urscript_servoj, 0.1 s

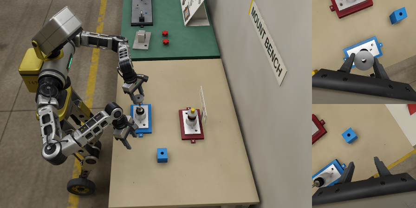R joints 65 74 -55 116 -107 93 58, 434 -362 168, 29 -11 -95, -34 -94 0, 59. L joints 80 0 -71 85 -116 96 46, 456 -100 174, 25 -16 -95, -54 -84 0, 53. Torso joints 431. Base. Camera 566 -1104 1319, -1 64 -76, 100 1 -1
servoj([1.1408, 1.2880, -0.9672, 2.0220, -1.8711, 1.6262, 1.0061]) # right
rq_move(119) # right
servoj([1.3906, -0.0021, -1.2332, 1.4864, -2.0189, 1.6816, 0.8031]) # left
rq_move(133) # left
set_torso([0.431])
set_base([0.000, 0.000, 0.0000])

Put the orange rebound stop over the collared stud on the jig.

servoj([1.1396, 1.2889, -0.9660, 2.0212, -1.8693, 1.6249, 1.0089]) # right
rq_move(109) # right
servoj([1.3785, -0.0210, -1.2533, 1.4602, -2.0386, 1.6524, 0.7847]) # left
rq_move(156) # left
set_base([0.000, 0.000, 0.0004])
